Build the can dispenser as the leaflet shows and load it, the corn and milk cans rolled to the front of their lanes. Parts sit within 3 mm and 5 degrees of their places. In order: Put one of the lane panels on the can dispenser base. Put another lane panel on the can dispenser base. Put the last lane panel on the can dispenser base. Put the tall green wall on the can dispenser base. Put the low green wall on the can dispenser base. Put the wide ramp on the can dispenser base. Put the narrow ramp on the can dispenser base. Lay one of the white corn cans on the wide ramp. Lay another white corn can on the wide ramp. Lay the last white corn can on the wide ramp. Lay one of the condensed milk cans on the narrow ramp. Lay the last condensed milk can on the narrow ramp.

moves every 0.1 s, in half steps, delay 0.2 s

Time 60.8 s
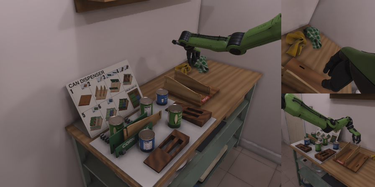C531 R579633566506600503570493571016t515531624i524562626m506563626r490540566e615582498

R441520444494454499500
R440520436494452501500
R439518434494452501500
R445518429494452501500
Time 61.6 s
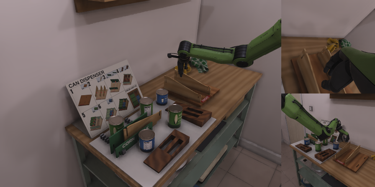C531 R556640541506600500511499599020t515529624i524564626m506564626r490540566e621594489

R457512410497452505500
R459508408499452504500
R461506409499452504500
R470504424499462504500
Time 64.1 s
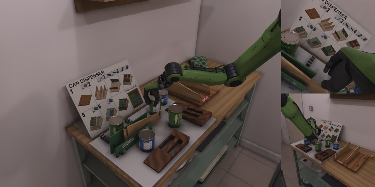C531 R508643467500600500426500567020t515529624i524564626m506564626r490540566e600607463

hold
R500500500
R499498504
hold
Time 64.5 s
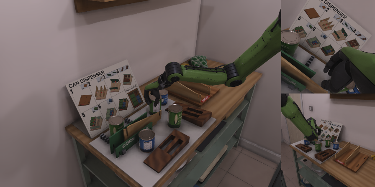C531 R508643467500600500426500568020t515529624i524564626m506564626r490540566e601607463

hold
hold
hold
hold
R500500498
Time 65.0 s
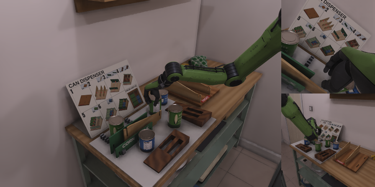C531 R508643467500600500426500568020t515529624i524564626m506564626r490540566e600606464

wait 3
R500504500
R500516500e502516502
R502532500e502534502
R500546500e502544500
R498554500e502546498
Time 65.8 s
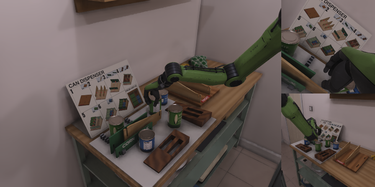C531 R508645467500600500426500568020t515529624i524564626m506564626r490540566e600607463

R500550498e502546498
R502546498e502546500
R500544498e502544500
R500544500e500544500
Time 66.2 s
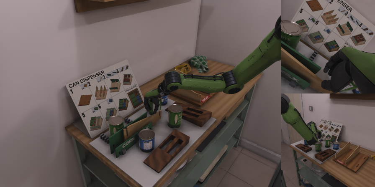C531 R508656467500600500426500567020t515529624i524564626m506564626r490540566e601617463

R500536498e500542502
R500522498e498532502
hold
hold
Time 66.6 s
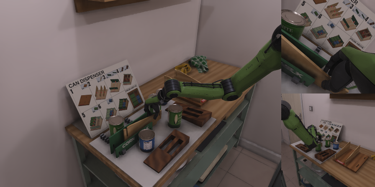C531 R508665467500600500426500568020t515529624i524564626m506564626r490540566e601627463

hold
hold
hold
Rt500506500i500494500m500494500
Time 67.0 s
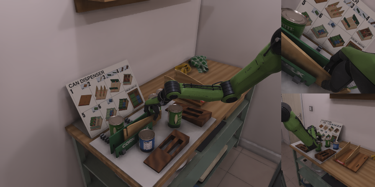C531 R508665467500600500426500568020t515529624i524564626m506564626r490540566e600629463

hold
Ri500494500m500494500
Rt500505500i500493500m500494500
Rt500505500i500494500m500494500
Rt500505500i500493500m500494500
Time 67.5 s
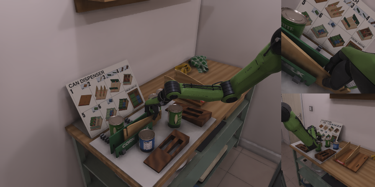C531 R508665467500600500426500568007t515535625i524557626m506557626r490540566e600629463

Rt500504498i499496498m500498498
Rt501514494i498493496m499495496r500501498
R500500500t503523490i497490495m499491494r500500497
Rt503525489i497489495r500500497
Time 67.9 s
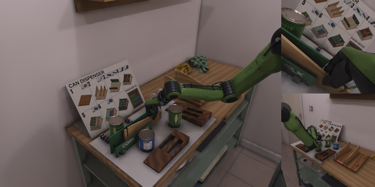C531 R508665467500600500426500568002t515537624i524553626m506554625r490540566e600629463

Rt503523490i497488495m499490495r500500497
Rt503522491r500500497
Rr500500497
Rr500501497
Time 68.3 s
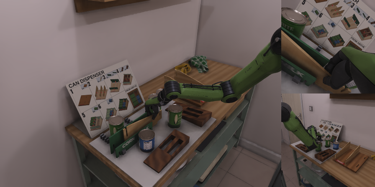C531 R508665467500600500426500568001t515538624i523554625m506554625r490540561e600629463

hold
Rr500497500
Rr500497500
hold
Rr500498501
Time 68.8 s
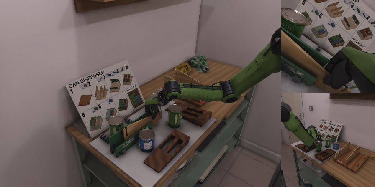C531 R508665467500600500426500568001t515538624i523554625m506554625r490540559e600629463

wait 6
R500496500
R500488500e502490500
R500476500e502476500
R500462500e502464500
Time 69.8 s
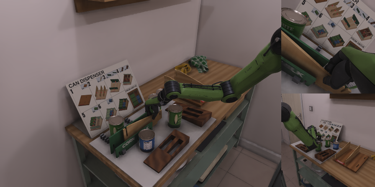C531 R508665467500600500426500568001t515538624i523554625m506554625r490536560e600629463

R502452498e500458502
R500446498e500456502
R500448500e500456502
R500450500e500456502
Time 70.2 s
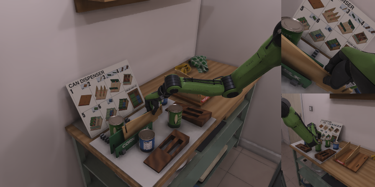C531 R508656467500600500426500568001t515538624i524554625m506554625r490536560e600622464

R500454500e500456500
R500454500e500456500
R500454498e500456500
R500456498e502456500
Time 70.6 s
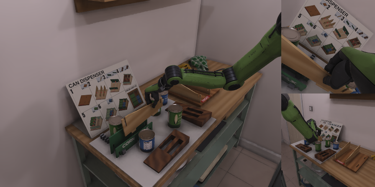C531 R508645467500600501426500568001t515538624i524554626m506554625r490536560e600609464

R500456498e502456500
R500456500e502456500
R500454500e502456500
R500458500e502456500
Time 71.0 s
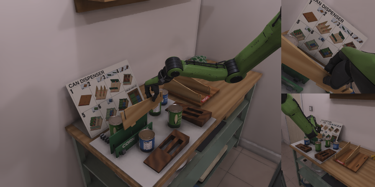C531 R508635467500600500426500568001t515538624i524554625m506554625r490536560e600599464

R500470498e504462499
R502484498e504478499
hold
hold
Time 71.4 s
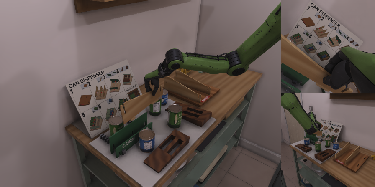C531 R508628467500600500426500568000t515538624i524554625m506554625r490536560e600592463

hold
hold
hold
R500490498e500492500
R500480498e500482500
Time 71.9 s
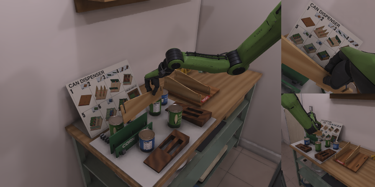C531 R508628467500600500426500568001t515538624i524554625m506554625r490536560e601592463

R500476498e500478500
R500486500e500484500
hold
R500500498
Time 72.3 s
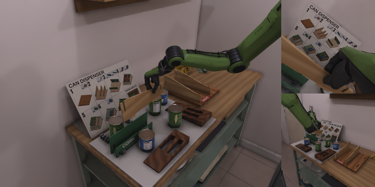C531 R508625467500600500426500568000t515538624i524554625m506554625r490536560e600588463

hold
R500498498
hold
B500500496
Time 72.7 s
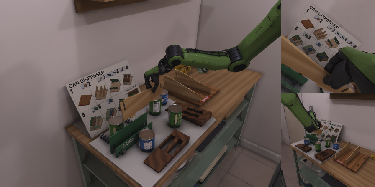C531 R508625467500600500426500568001t515538624i524554625m506554625r490536560e600588463

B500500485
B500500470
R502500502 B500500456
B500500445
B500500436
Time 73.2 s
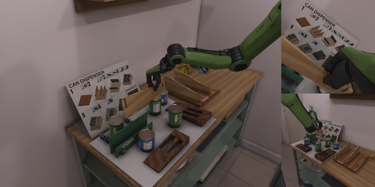C531 R513625475500600500430500572000t515538624i524554625m506554625r490536560e607588467

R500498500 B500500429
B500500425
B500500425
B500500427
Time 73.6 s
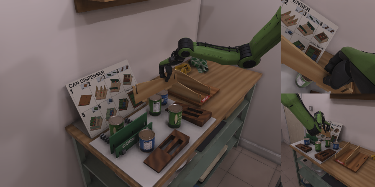C531 R533625501500600500446500584000t515539624i524554625m506554625r490536560e624588475

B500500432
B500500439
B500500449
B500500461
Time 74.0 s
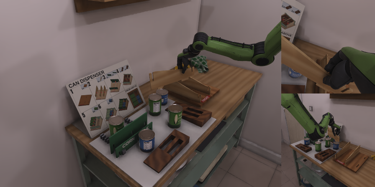C531 R557625522500600500463500593000t515539624i524554626m506554625r490536560e638588479

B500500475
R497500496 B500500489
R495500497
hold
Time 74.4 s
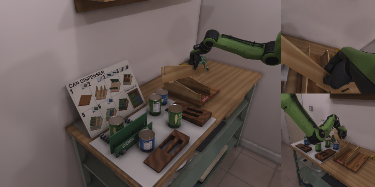C531 R574625533500600500474500597000t515539624i524554626m506554625r490536560e649588480

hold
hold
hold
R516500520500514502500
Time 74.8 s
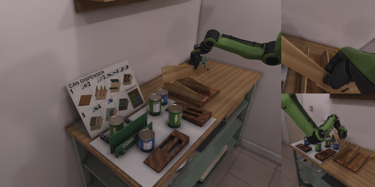C531 R574625533500600500475500597000t515539624i524554625m506554625r490536560e650588479

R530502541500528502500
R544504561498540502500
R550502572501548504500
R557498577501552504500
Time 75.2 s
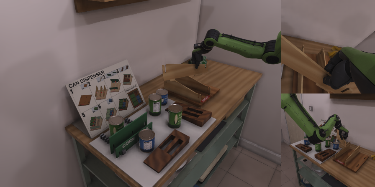C531 R578625538499600500488500599000t515538624i524554625m506554625r490536560e650585483

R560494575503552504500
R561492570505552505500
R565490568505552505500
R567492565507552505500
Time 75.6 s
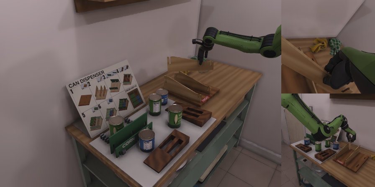C531 R591625555497600502526499597000t515538624i524554625m506554625r490536560e650580490

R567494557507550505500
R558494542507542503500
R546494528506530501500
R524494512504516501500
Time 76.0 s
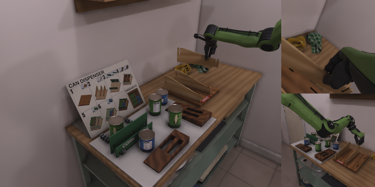C531 R605624568495600508560497580000t515538624i524554626m506554625r490536560e649575495

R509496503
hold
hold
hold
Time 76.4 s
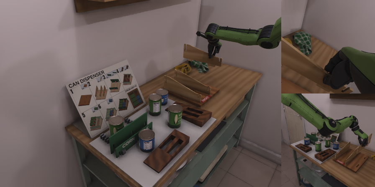C531 R609623570495599510568496573000t515538624i524554626m506554625r490536560e650574496

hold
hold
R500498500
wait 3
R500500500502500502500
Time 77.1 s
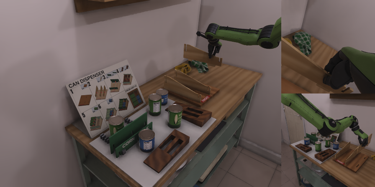C531 R609623570496599510568495573000t515538624i524554626m506554625r490536560e650574496

R498500500505500505500
hold
hold
R500500498
hold
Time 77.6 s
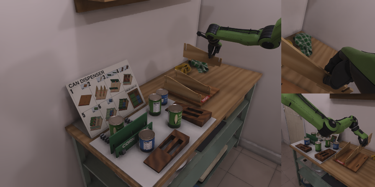C531 R609623571494599513568495573000t515538624i524554626m506554625r490536560e651574496

hold
hold
R500502500
R500512500e500512500
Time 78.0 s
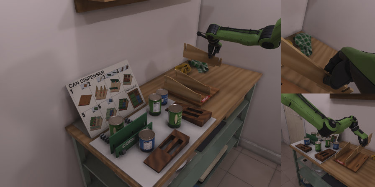C531 R609623571494599513568495573000t515538624i524554626m506554625r490536560e651574496

R500524498e500526500
R500536498e500538500
R498546500e500542498
R498550500e500544498
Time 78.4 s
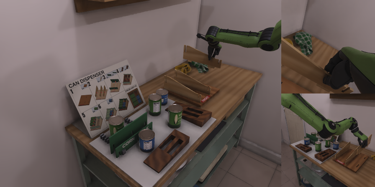C531 R609627570494599512568495573000t515538624i524554626m506554625r490536560e651577496

R498548500e500544500
R500546500e500544500
R500544498e500544500
R500540498e500544500
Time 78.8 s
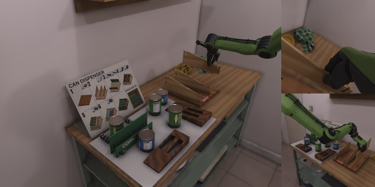C531 R609638571493599512568496573000t515538624i524554626m506554625r490536560e651586496

R498542500e500544500
R498544500e500544500
R498544500e500544500
R500544500e500544500
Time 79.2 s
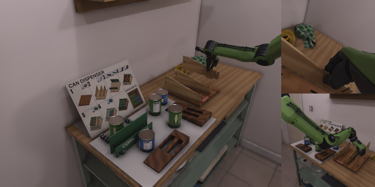C531 R609649571493599512568496573000t515538624i524554626m506554625r490536560e651598496

R500544500e500544500
R500542498e502544500
R500532498e502542502
R500520500e502528502
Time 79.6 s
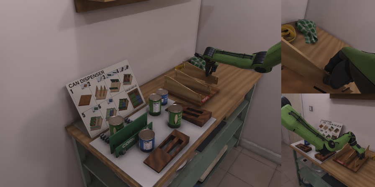C531 R609658571493599512568495573000t515538624i524554626m506554625r490536560e651606496

Re500512502
hold
hold
hold
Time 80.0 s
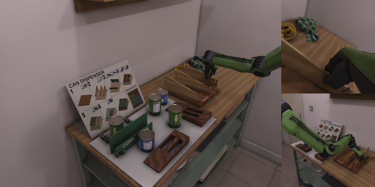C531 R609661571494599513568495573000t515538624i524554625m506554625r490536560e651611496

hold
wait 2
R500502498e500506500
R500504498e500510502
R500506500e500510500
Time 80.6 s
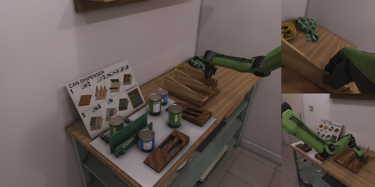C531 R609661571494599512568495573000t515538624i524554626m506554625r490536560e651611496

R500506500e500510502
R498508500e500508500
R500508500e500510500
R500508500e500510500
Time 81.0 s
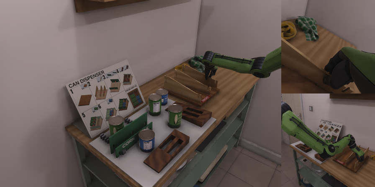C531 R609663570494599513568495573000t515538624i524554625m506554625r490536560e651614496

R500508500e500510500
R500506498e500510500
R500506498e500508500
Re500506500
